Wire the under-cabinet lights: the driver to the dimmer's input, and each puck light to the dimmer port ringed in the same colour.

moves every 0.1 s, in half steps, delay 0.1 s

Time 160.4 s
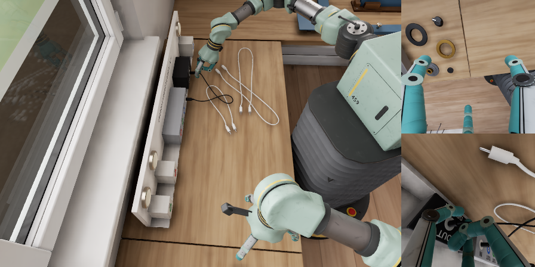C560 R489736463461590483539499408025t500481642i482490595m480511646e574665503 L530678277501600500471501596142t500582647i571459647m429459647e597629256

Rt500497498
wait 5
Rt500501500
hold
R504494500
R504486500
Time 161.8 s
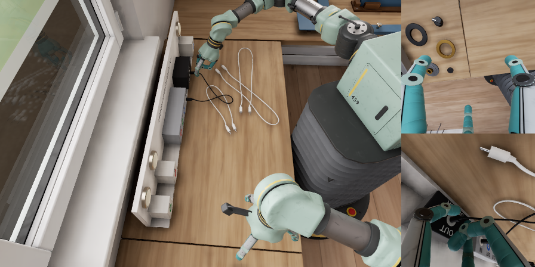C560 R489733463461590483539499408030t500476640i482490595m479512647e575664504 L530678277501600500471501596142t500582647i571459647m429459647e597629256

R534450522500522500500
R544458528500530500500
R552468532500536500500
R556480534500540500500
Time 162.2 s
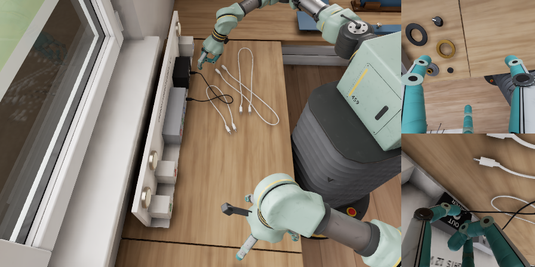C560 R494726467459590487528499404030t500476640i482490595m479512647e580662507 L530678277501600500471501596142t500582647i571459647m429459647e597628256

R560490532500540500500
R562500530500542500500e546502518
R562508528500542500500
R562516528500542500500
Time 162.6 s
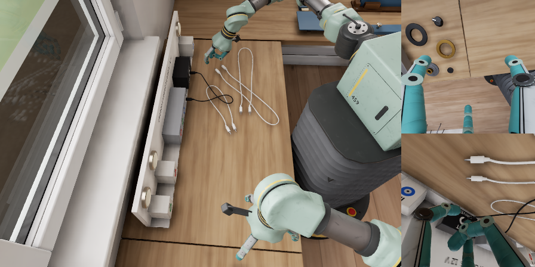C560 R503725473457590497506499400030t500476640i482490595m479512647e588661510 L530678277501600500471500596142t500582647i571459647m429459647e597629256

R562520526500540500500
R560524522500540500500
R558528516500540500500
R550530508500536500500
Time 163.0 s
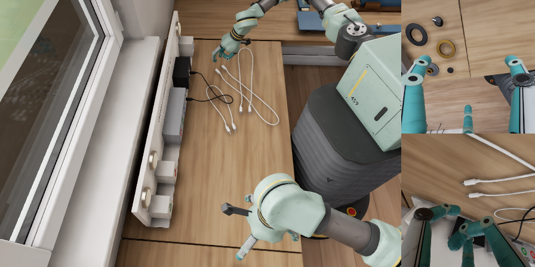C560 R514729478458590507481499402030t500476640i482490595m479512647e596661513 L530678277501600500471500596142t500582647i571459647m429459647e597629256

R542528504500532500500
R530522500500524500500
R520514498500516500500
hold
